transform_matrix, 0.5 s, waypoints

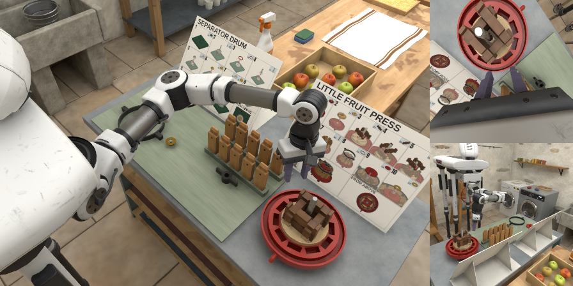R 696 -283 192, -8 -13 -99, -85 53 0, 37. Base. Camera 157 -489 931, 48 45 -75, 70 -71 2
matrix: -0.522 -0.849 -0.079 0.696 -0.840 0.528 -0.126 -0.283 0.148 0.001 -0.989 0.192; gripper: 0.037
base: 0.000 0.000 0.000

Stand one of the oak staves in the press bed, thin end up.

matrix: -0.995 -0.104 -0.007 0.695 -0.104 0.995 0.000 -0.194 0.007 0.000 -1.000 0.187
